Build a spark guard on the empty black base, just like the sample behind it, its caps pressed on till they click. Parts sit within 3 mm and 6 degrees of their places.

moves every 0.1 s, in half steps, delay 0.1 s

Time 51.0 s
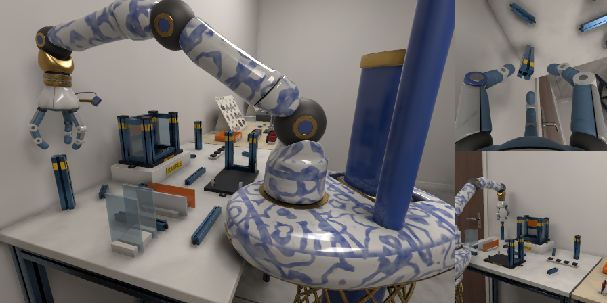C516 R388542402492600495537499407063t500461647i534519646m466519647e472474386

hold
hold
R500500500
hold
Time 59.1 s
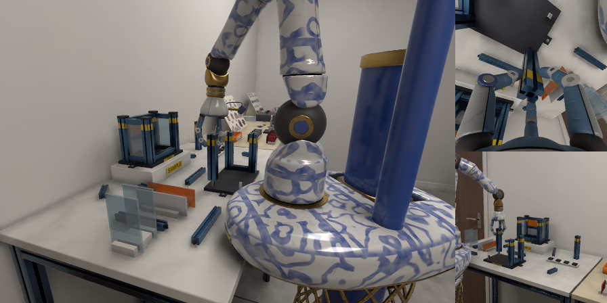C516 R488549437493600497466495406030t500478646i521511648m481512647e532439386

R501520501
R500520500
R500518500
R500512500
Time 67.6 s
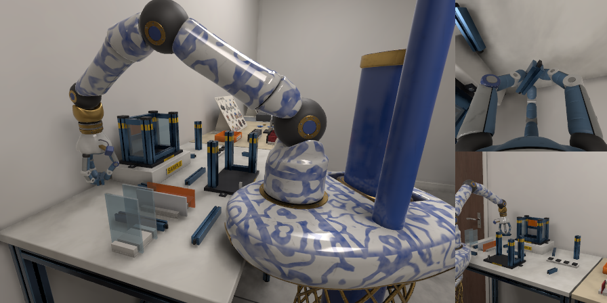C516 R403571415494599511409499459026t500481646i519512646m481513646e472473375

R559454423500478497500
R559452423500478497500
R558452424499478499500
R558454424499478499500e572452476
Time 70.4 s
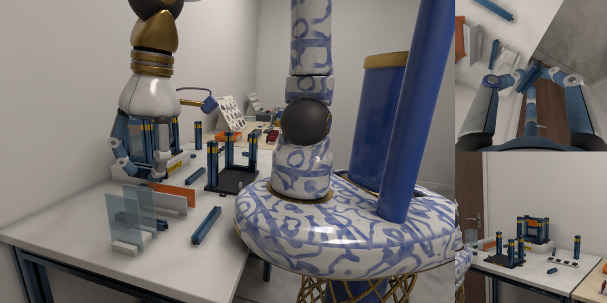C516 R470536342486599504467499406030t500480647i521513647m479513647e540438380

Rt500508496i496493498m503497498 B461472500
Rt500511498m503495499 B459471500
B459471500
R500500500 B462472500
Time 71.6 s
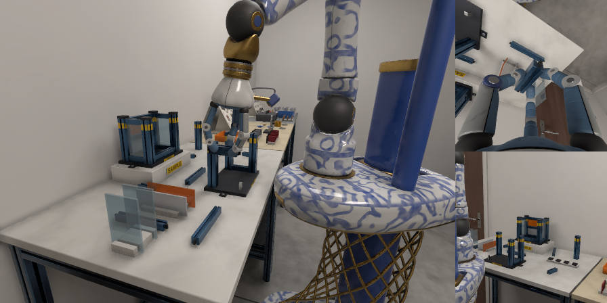C516 R500536376486599504467499406029t500480648i520513648m479511649e570438415

B494474500
Rt500503497i500497498m502500498 B493466500
Rt500504496i500496497m503500498 B492461500
Rt500506496i500494497m504500498 B491456500
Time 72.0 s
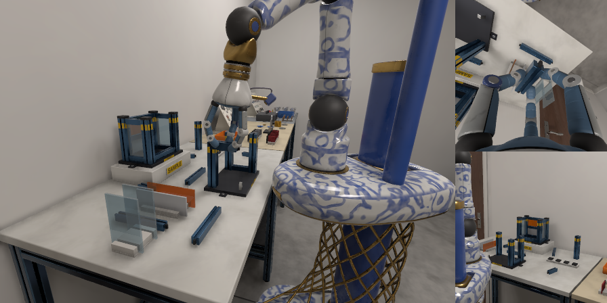C516 R500536387486599504467499406028t500481647i520513647m479512647e570438426

Rt500508496i500493498m503497499 B490454500
Rt500510497i498493499m502495499 B489454500
Rt500512497i497494500m501491500 B490455500
B491459500
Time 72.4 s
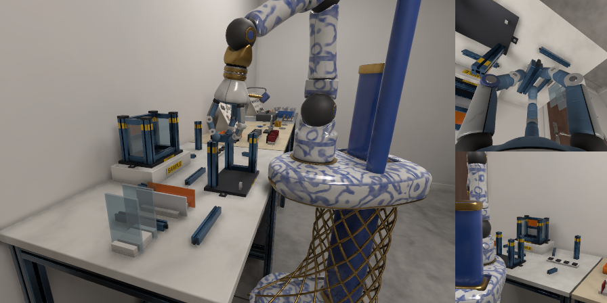C516 R500536408486599504467499406028t500481646i522511646m482514646e570438446

B492463500
Rt500502499i498500500m499496499 B493470500
Rt500504498i497500499m498494498 B495478500
Rt500505497i496499499m498493497 B497487500
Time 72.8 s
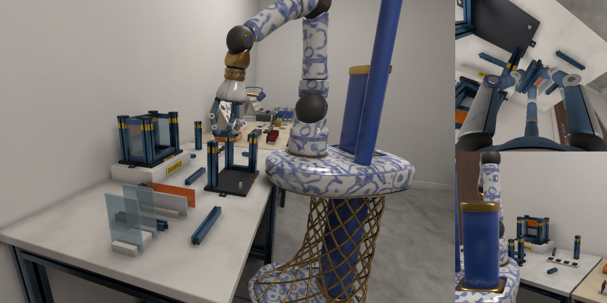C516 R500536425486599504467499406028t500481648i521512647m481513647e570438463

Rt500508496i497496498m499492497
Rt500510495i498493498m501493497
Rt500511495i500491498m504494499
hold
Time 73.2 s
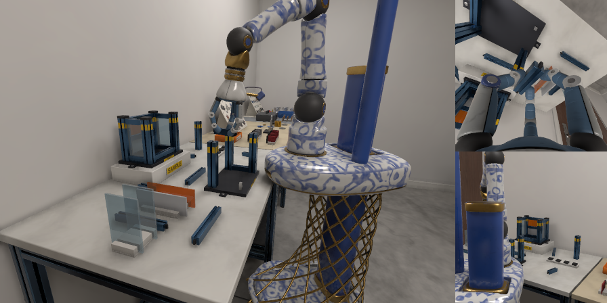C516 R500536428486599504467499406028t500481647i518514646m478510646e570438466

hold
Rt500503499i502498500m502501500
Rt500505499i502497500m503501500
Rt500507499i503495500m504501500
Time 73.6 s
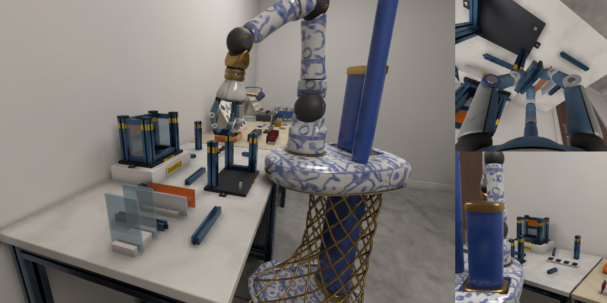C516 R500536428486599504467499406028t500481647i519513647m479512647e570438466

Rt500509498i502494500m503498500
Rt500510497i500494499m502495499
R499506501t500511496i498494499m500490499
R497522503
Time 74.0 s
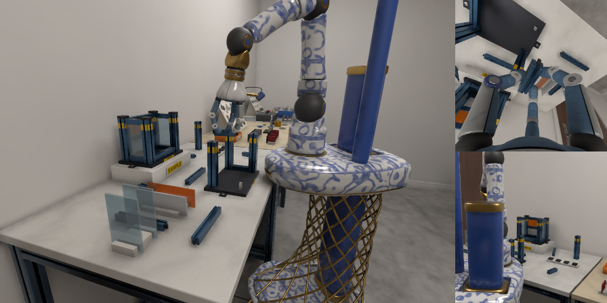C516 R500536428486599504467499406029t500482648i522512647m482516647e570438466

R496530504
R497518503
R500504503t500502497i497499499m499496498
R501500501t500503496i496499498m498494497
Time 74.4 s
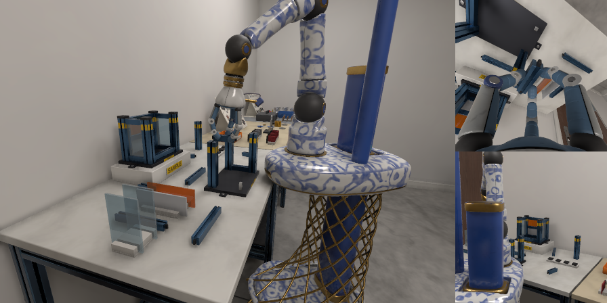C516 R500541428486599504467499406028t500482648i521512647m481514648e568439464

Rt500504494i495498497m496493497
Rt500507494i496496497m498492497
Rt500510495i498494497
Rt500513497i501492499m503496500
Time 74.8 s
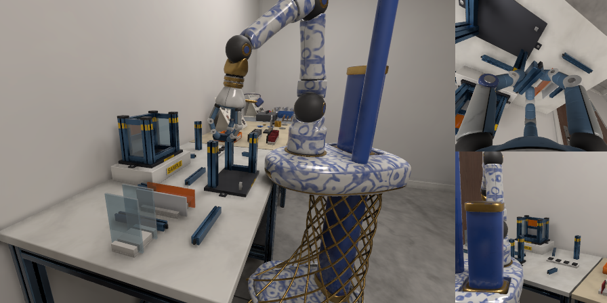C516 R500541428486599504467499406028t500480645i517514646m478510645e568439464

hold
hold
Rt500502500i502497501m503500500
Rt500503500i502496501m504500500
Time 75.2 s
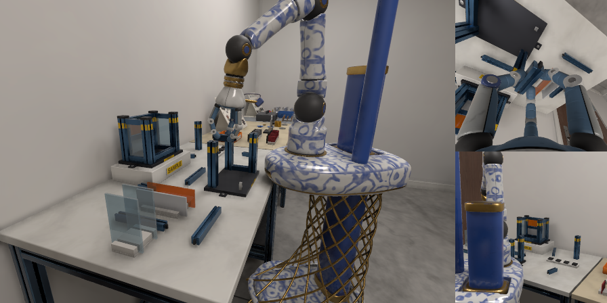C516 R500541428486599504467499406028t500481647i519513646m479512647e568439464

Rt500505500i503494502
Rt500508499i502493501m504496500
Rt500510497i500494500m502493500
Rt500512495i497495498m500490499
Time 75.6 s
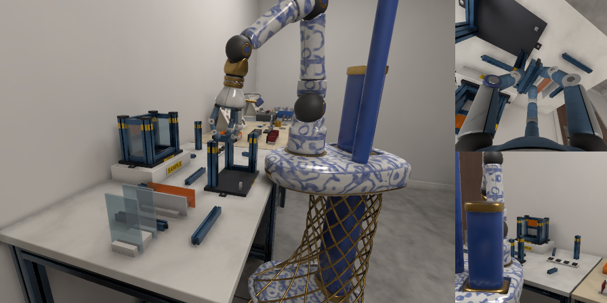C516 R500541428486599504467499406029t500481648i522511648m482514647e568439464

hold
hold
R508506515502508496500t500502498i498500498m499498498
R514510528502514493500t500503496i498499497m497497498
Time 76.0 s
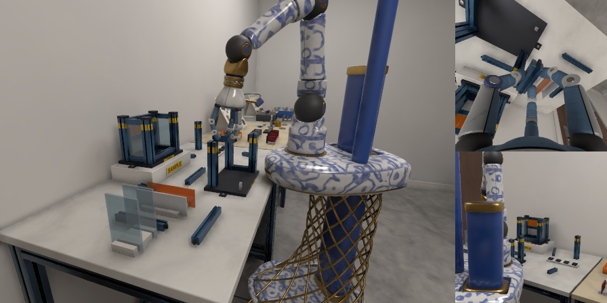C516 R500541428486599504467499406028t500481648i521512648m481513648e568439464

R512510522502510496500t500505494i499499497m496497497
R504508507501504499500t500507493i499497497m497495497
R500508500t500509494i500495498m499495498
R499506499t500511497i500493500m501494500
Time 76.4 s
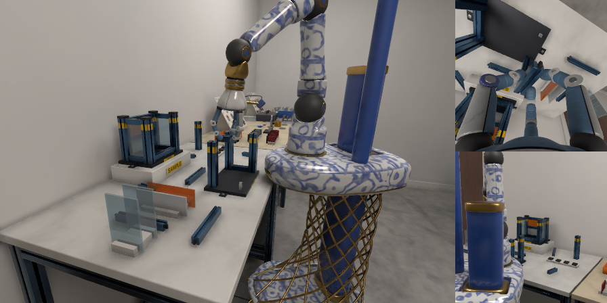C516 R502543432490599506460501408029t500481645i519514645m478512645e568439464

R499504499
R500504497
R500506497
hold
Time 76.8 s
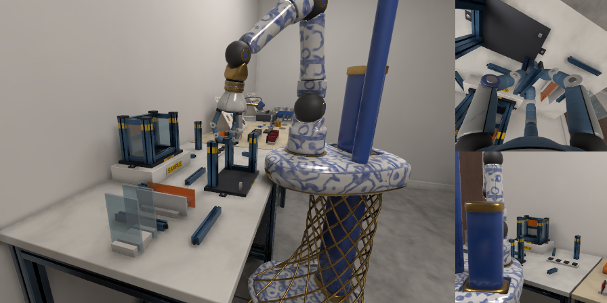C516 R502544432490599506460501408028t500481646i519514646m479512646e568439463

R501504501t500502501i501496500m503499501
R500504503t500503501i501494500m504499501
Rt500505501i501492500m506498501
Rt500508499i500491499
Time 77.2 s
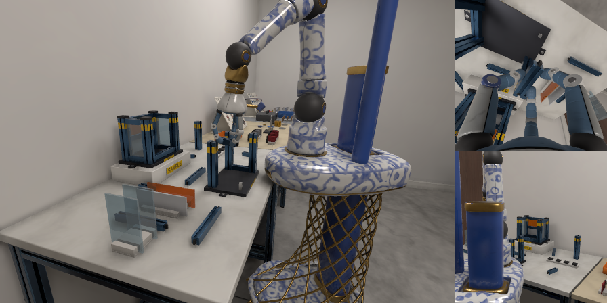C516 R502545432490599506460501408029t500480648i521513647m480513647e567439463

R501500501t500511497i498492499m503495499
Rt500513494i496493498m501494497
hold
hold
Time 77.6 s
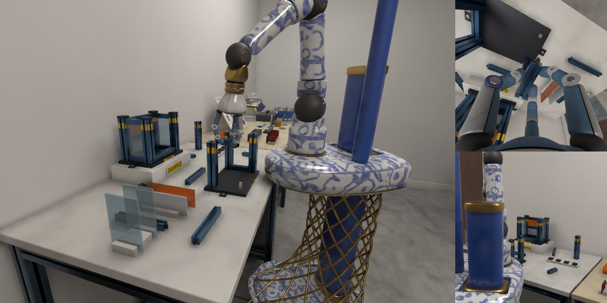C516 R502545432490599506460501408028t500481649i522510648m483514648e568439463

Rt500503496i497501498m496496499
Rt500504495i496502497m494494499
R499490499t500504494i496502497m493491498
R499472499t500507494i496499497m494491498
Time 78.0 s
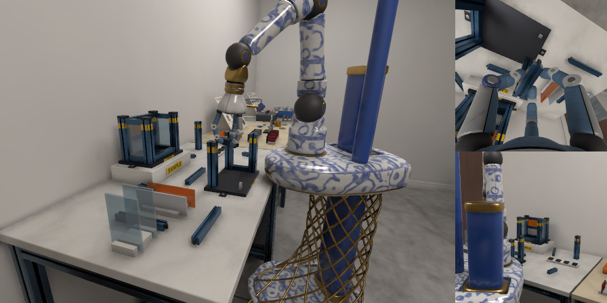C516 R502545432490599506460501408029t500481647i520514647m480512647e568439463

R495468491500500494500t500509496i499494498m498493499
R487482477499498487500t500511498i503490500m502496500
R485496471501498486500
R490500482
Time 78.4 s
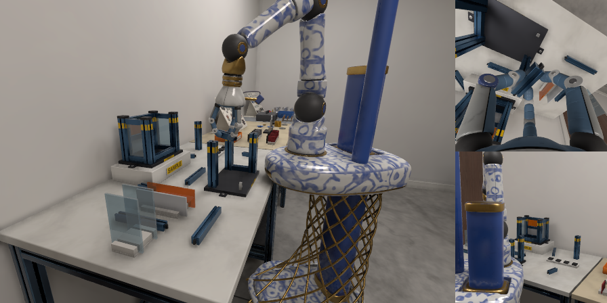C516 R501540430494600506460503408029t500481645i517515645m476509646e566439462

Rt500503500i502497501m504502500
Rt500505500i502495502m506502500
Rt500507500i502494502m507502500
Rt500509498i500493501m507499499
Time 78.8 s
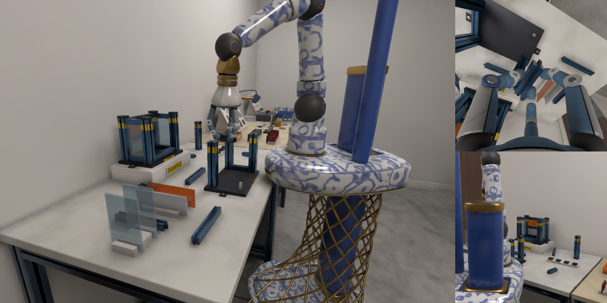C516 R500540427497600506461505408029t500480648i521513647m480514647e564440459

Rt500510496i497493498m504494498
Rt500510494i494494496m501489498
R500500500
hold
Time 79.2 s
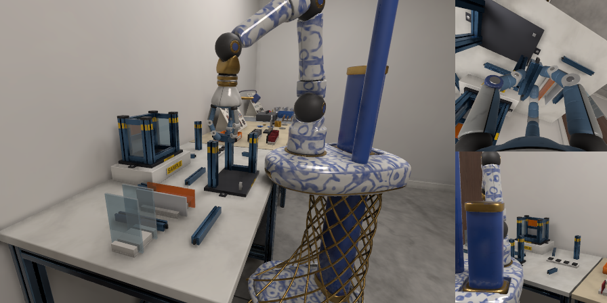C516 R500540427497600506461505408028t500482648i522511648m483516647e564440459

Rt500502499i498501499m497496499
Rt500503498i497501498m496495498
R503504506499500501500t500505497i497500497m495494497
R509510516497502505500t500508496i497497497m497493497
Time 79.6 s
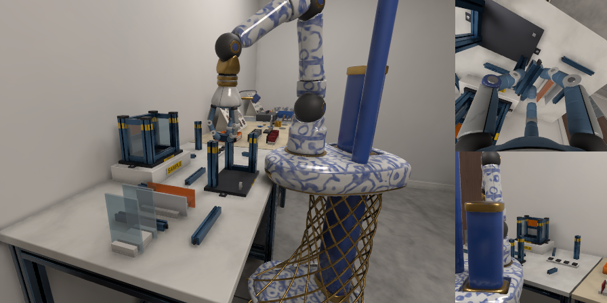C516 R500540427497600506461505408029t500480647i520513647m480512647e564440459

R514514522497502508500t500510496i499494498m500494498
R516514521497502508500t500512496i501491500m503496500
R512514516498502507500
R505510509
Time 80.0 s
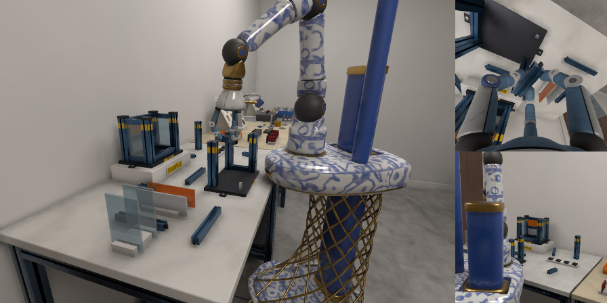C516 R502543431492600504460500409028t500481647i518514645m478510645e568439463

R501508501
R499506499
R499506499
R499504499
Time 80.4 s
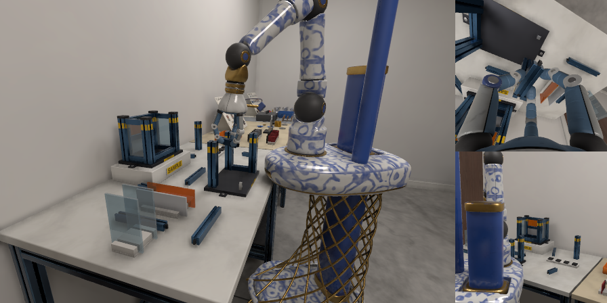C516 R503545432491600504459500409028t500481647i520513647m479512646e568439464

R499504499
R500506497
Rt500502499i500497500m501499500
R501504501t500503499i500496500m502498501
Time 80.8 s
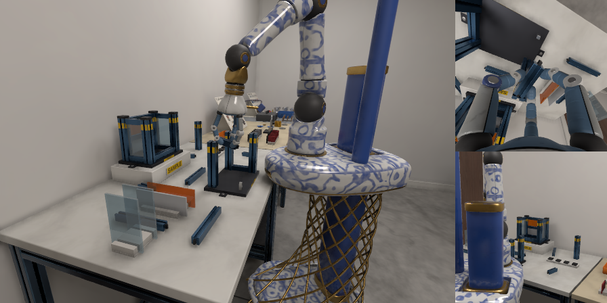C516 R502546432491599504459500409028t500482647i520513647m479512646e567439463

Rt500504498i500494499
R500502503t500507497i499492498m503496500
Rt500509496i499491497m502495499
Rt500511495i498492497m502493498
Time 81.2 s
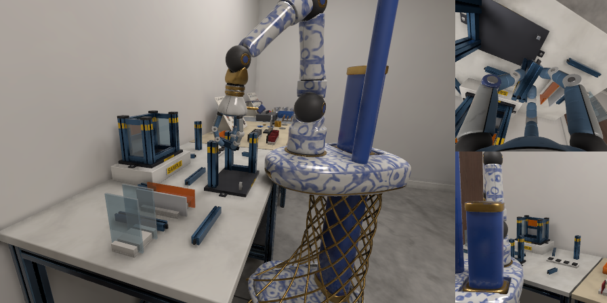C516 R503547432491599504459500409028t500480647i521512647m481513648e567439463

hold
hold
R499480499499500499500
R496462496497498494500
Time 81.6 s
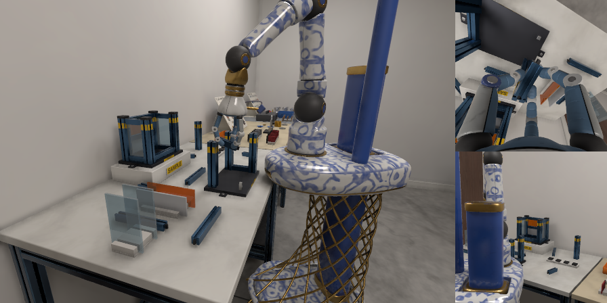C516 R503547432491599504459500409028t500481647i521511646m481513647e567439463

R487468485496496477500
R477482472491494463500
R481496476492496473500
R493500493
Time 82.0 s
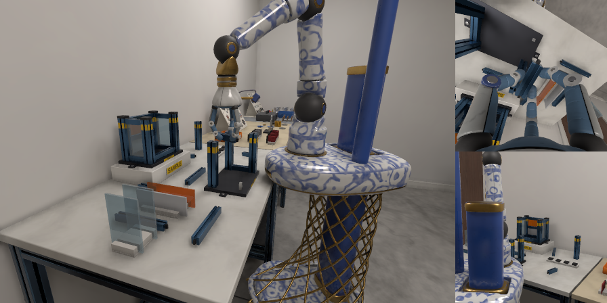C516 R500541429506600500462502408028t500481647i521511646m481513647e562440459

hold
hold
hold
hold
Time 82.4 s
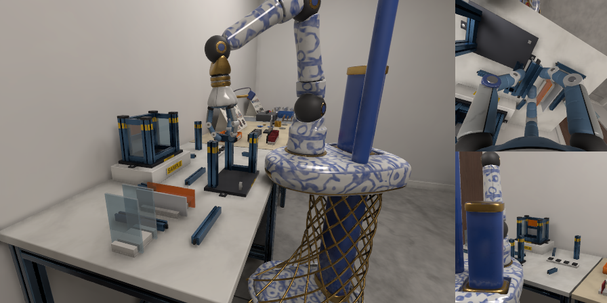C516 R500541428510599498462502407028t500481647i521511646m481513647e560441457

hold
hold
hold
R508508509508498512500
R515518516513496523500
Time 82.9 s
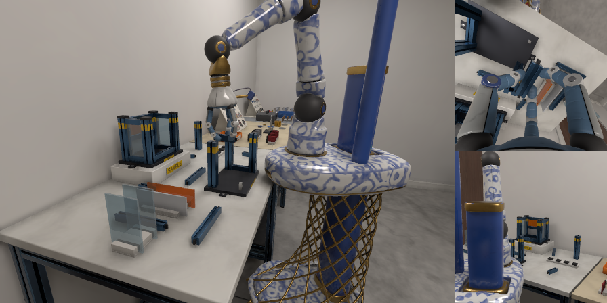C516 R500541428509600499462503407028t500481647i521511646m481513647e560441457

R519518515511494525500
R515516514510496520500
R507514507
R503510503503500503500
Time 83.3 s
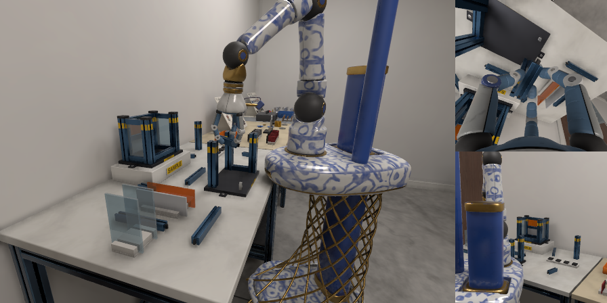C516 R503545431493599507465504407028t500481647i521511646m481513647e566439462

R500506500
R499506499
R499506499
R499504499
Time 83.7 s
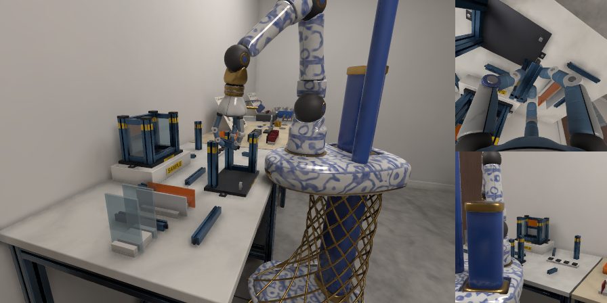C516 R503547431492599508465505407028t500481647i521511646m481513647e566439461

R500504497
R501504499
R501502501
R500502503
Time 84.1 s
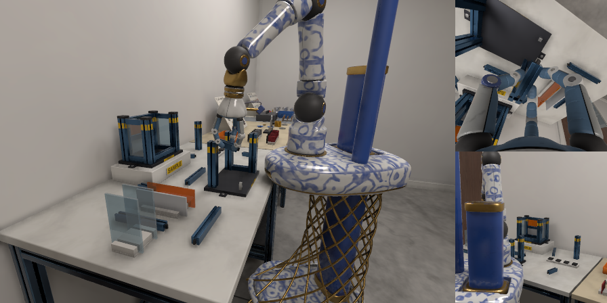C516 R503548431492599508465505407028t500481647i521511646m481513647e565440460

hold
hold
R501500501
hold
hold
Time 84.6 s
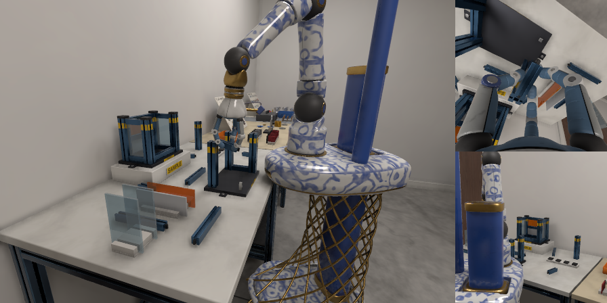C516 R503548431492599508465505407028t500481647i521511646m481513647e565439460

hold
R500524500
R499548501
R499562501
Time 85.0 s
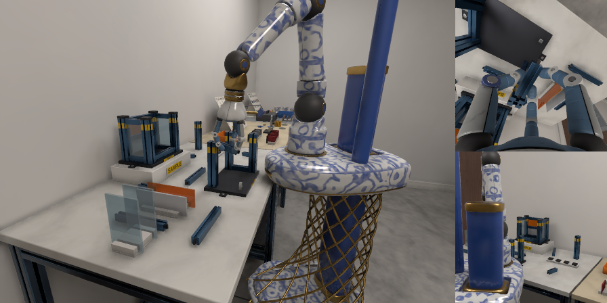C516 R503552432492599508465505407028t500481647i521511646m481513647e564440459

R499566501
R499566501
R499564501
R500554503e472518463
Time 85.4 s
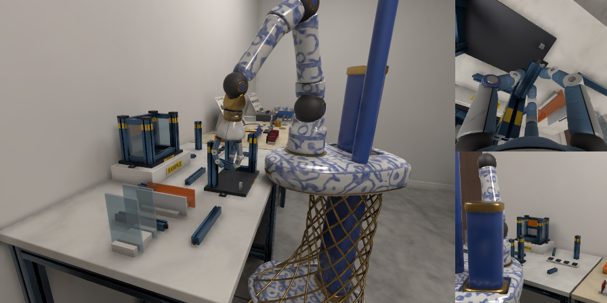C516 R502567432493599508465505407028t500481647i521511646m481513647e557443451

R501542501
R500522500
hold
Rt500504499i498501501m498498499
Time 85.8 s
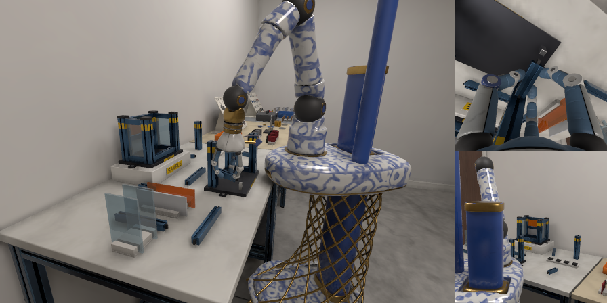C516 R502575432493599508465505407028t500481647i521511646m481513647e552446444

Rt500506499i497501501m497497499
Rt500507498m496495498
Rt500509497i496498500m496493498
Rt500510496i497496498m497491497
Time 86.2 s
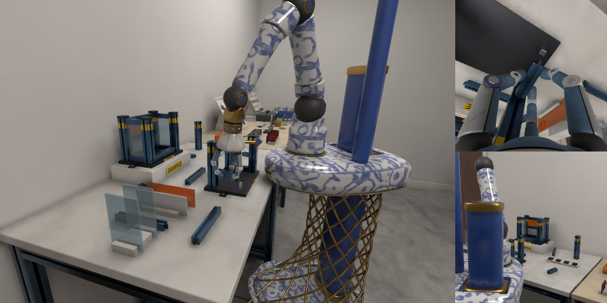C516 R502574432492599508465505407029t500482647i519514648m479514646e552446445

Rt500510495i498493497m499489498
hold
hold
Rt500501499i502496500m504497502
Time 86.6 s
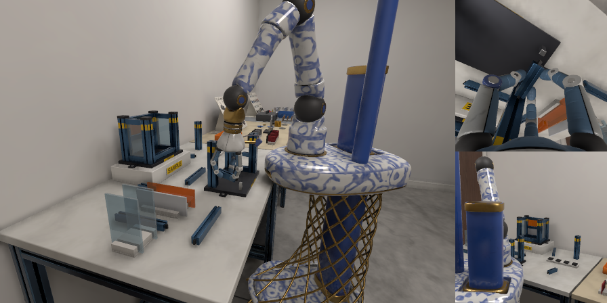C516 R502574432492599508465505407028t500482647i519513647m478513646e552446445

R501502501t500502499i503494500m506495501
R501514501500498500500t500504498i504493499m506495501
R501526501500496500500t500507497i503493499m506493499
R501528501500494500500t500510497i501495499m504492498
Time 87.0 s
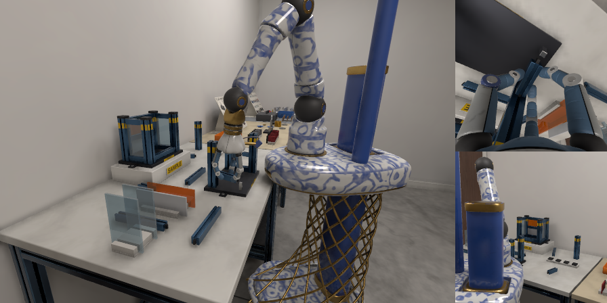C516 R502577432492599508466505406029t500479647i522510647m482513648e551447444

R500522500t500513495i498497499m501491496
R500514500500498500500
R499510501
R499506501
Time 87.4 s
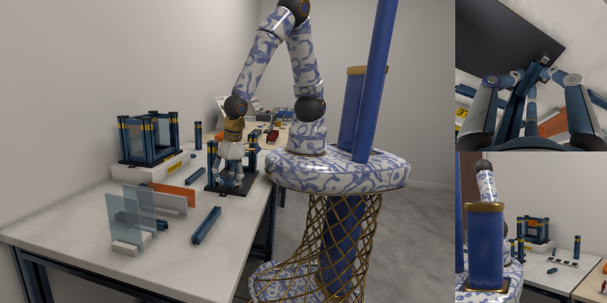C516 R502581432492599508468505405028t500481647i521511647m481512647e547449442

R500506500
R500506500
R500506500t500503499i499500500m499499499
R499506501t500504498m499498499
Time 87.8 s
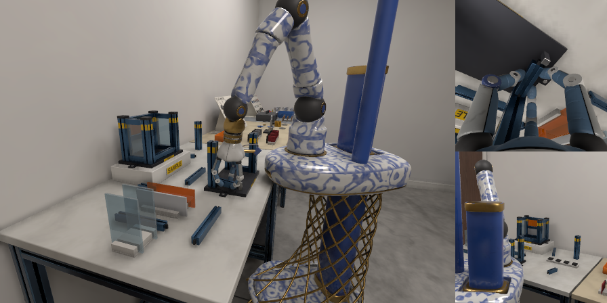C516 R502583432492599508468505405028t500481647i520511646m481513647e546450441

R499506501t500506498i498500501m499496499
R500506500t500508497i498498501m499494499
R500506500t500510497i498496501m500492499
Rt500511496i499494499m500490498
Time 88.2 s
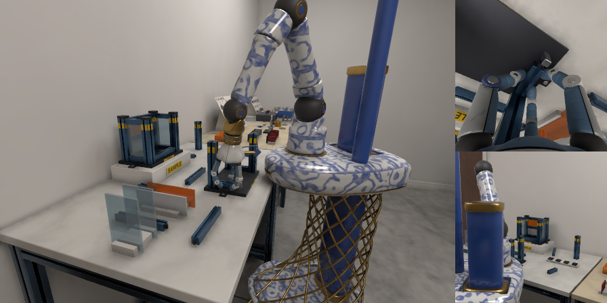C516 R502584432492599508468505405028t500482647i519513647m479513647e545451440

hold
hold
hold
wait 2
R500504500t500501500i501499500m501499500
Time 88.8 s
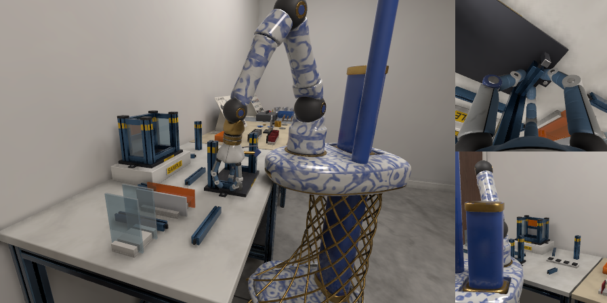C516 R502584432492599507468505405028t500482647i519513647m479513647e545451440

Rt500499500i499500500m500500501
Ri501501500m499500500
Rt500499499i502501500m498500499
Rt500499499i503502500m497501499
Rt500498500i504502501m496501500
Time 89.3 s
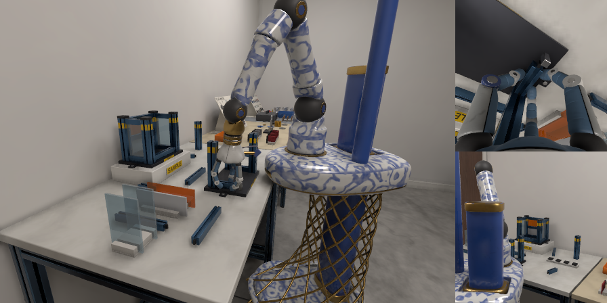C516 R502584432492599507468505405030t500479648i519513646m479514647e545451440

Rt500490499i509504501m492503500
Ri510504501m494503500
Rt500494499i511504501m497501500
Rt500499500i510504501m501499500
